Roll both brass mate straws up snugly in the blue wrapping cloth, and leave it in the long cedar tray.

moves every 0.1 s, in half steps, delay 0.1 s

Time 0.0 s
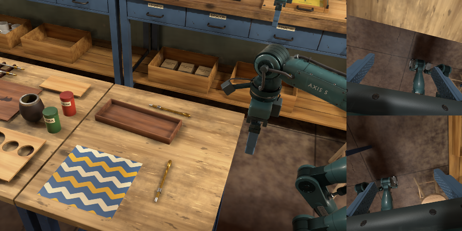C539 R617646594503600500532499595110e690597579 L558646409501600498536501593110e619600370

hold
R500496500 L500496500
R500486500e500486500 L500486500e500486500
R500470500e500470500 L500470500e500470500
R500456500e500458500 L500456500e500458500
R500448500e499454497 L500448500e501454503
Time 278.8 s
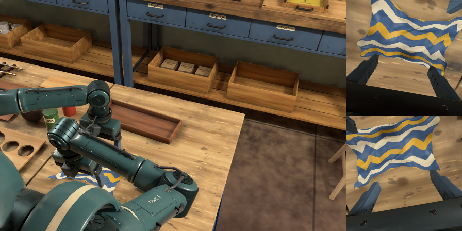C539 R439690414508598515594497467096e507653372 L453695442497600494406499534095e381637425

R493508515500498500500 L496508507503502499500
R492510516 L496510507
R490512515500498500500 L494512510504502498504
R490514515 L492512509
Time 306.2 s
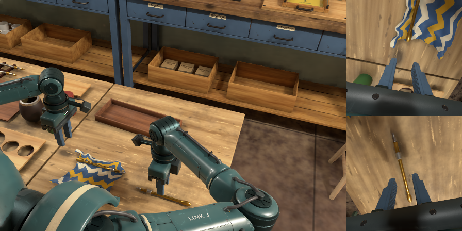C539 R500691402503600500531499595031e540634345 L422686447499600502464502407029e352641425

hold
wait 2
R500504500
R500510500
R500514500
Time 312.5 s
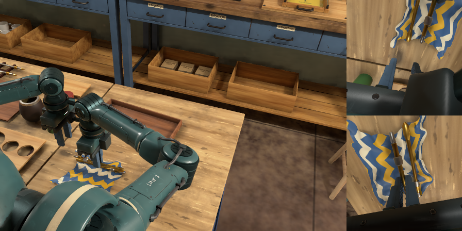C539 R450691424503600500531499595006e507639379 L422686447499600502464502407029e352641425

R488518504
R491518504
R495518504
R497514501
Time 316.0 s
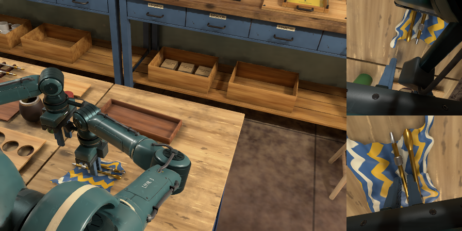C539 R447700424503600500531499595012e503643379 L422686447499600502464502407029e352641425

R506476502
R508476503
R510474504 L506500502
R514476504 L512500503500500500503
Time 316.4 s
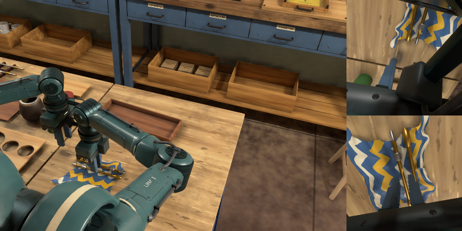C539 R448696425503600500531499595016e504642379 L422686447499600502464502407029e352641425

R519478507 L517502503
R522480509 L518504505500500500497
R524482511 L520506506
R526484512 L520506506500500500494
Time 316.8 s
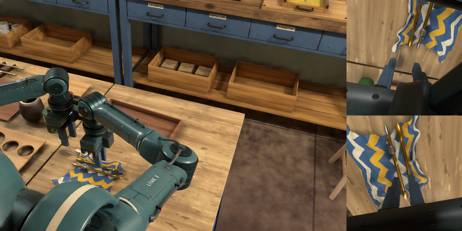C539 R452691426503600500531499595016e506639379 L425687448499600502464501407028e355641425

R526490512 L520508506
R525494513500500500504 L518510505
R525496513e508488498 L517512506
R524498515e507488500 L518512505
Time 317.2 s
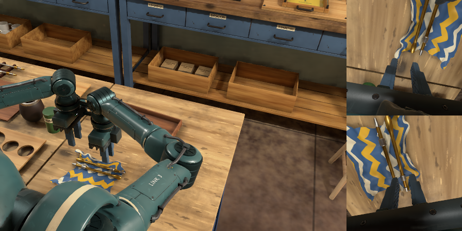C539 R458689429503600500531499595020e509638379 L429688449499600502464501407026e359642425

R522502514 L516512505
R518506513 L514514504500500500497
R513506513 L514514504500500500507
R508510510 L515516502
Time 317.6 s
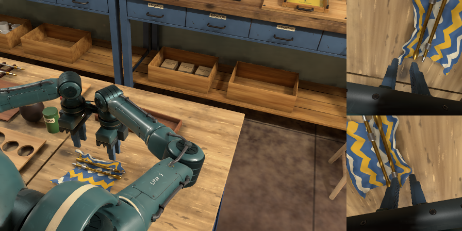C539 R462689432503600500532499595020e510636379 L433691450499600502464501407023e363642425

R506512506 L513516501
R506512506 L509516501
R504510505 L506516502
R502510504 L504514500502500501503
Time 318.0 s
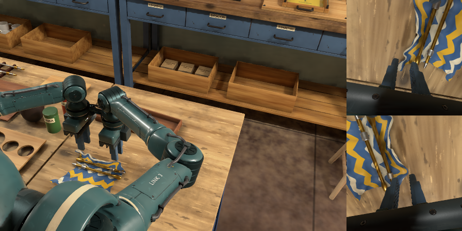C539 R463692433503600500531499595020e509637379 L435694450498600502464501407023e366644425

R503510502 L504514500
R502508501 L503512499501500498494
hold
R500502500 L500502500
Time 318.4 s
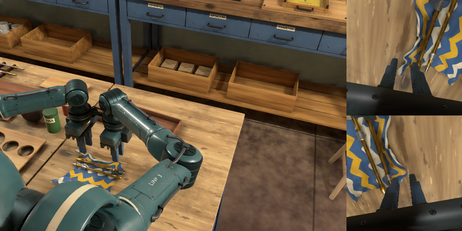C539 R464693434503600500531499595020e509637379 L436697450499600503464502407022e367645424

hold
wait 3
R500504500 L500504500
R500508500 L501508498
R499512502 L501512498
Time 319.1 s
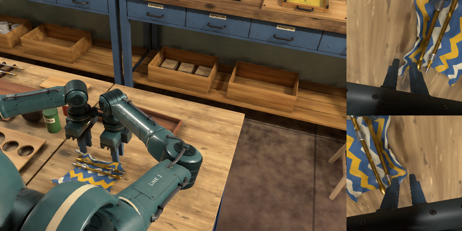C539 R464694434503600500531499595020e509638379 L436698450499600503464502407020e367645424

R499512502 L501514498
R499514502 L500516500
R500516500 L500516500
R500516500 L500514500
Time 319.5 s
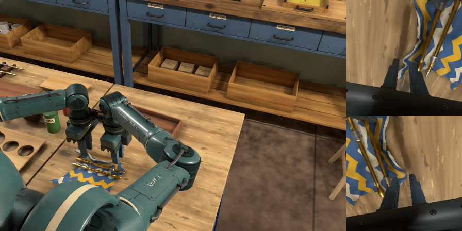C539 R464697434503600500531499595020e508639378 L436701450499600502464502407020e367646423

R500514500 L500512500
R500512500 L500512500
R500510500 L500510500
L500506500
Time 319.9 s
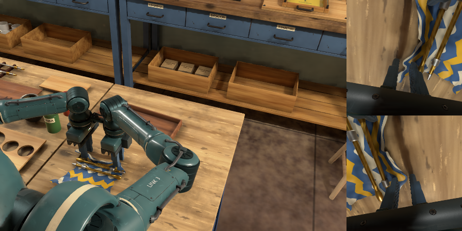C539 R464700434503600500531499595020e507640378 L436703450499600503464502407020e367647423

hold
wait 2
R500502500 L500502500
R502506501 L500504500
R500506500 L500506500
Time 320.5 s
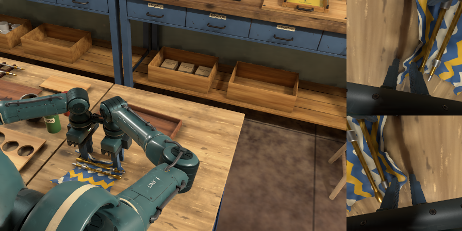C539 R464700434503600500531499595020e507641378 L436704450499600503464502407020e367648423

R500508500 L500508500
L500508500
hold
R500506500
R500506500500500500497 L500508500499500502503
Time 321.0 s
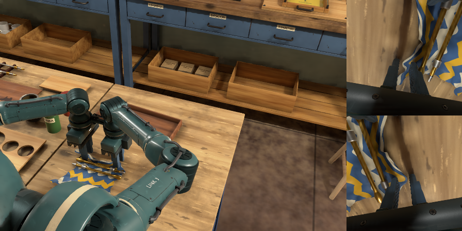C539 R464701434503600500531499595021e507641378 L436704450499600503464502407020e367648423

hold
R501506498500500500497 L499506497500500500495
R499506497 L498506496500500500495
R499506497500500500497 L498506499500498500495
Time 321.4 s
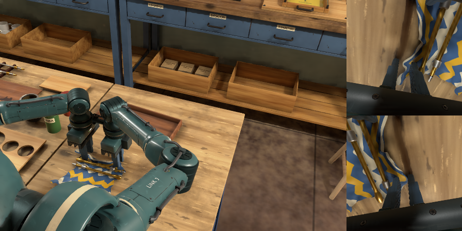C539 R464701434503600500531499595015e507641378 L436704450499600502464501407017e367648423

L498506499
R499506497500500500497 L499506497500500500497
R500506496
R500508496500500500497 L499506497500500500497
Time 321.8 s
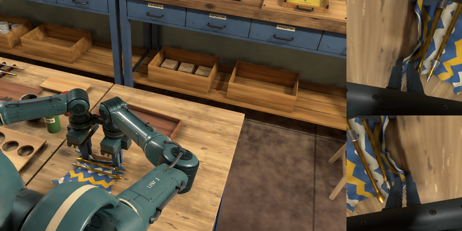C539 R463701433503600500531499595008e507641378 L436704449499600502465501407010e367648423

L498506496
R501506498500502500504 L497506498500500500497
R500506496
R500506496500500500497 L497506498
